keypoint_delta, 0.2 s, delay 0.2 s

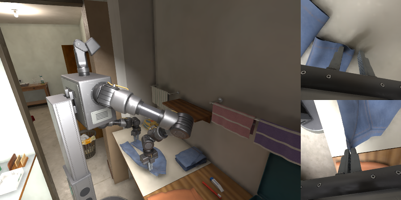R -37 747 781, 3 100 4, 85 -5 52, 3. L -182 858 1284, -4 100 6, 48 -3 88, 35. Base. Camera 874, -2 33 94, 100 5 0

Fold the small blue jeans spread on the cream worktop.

R500500500496500498504499502 L496501494488501478513500521 B500500500
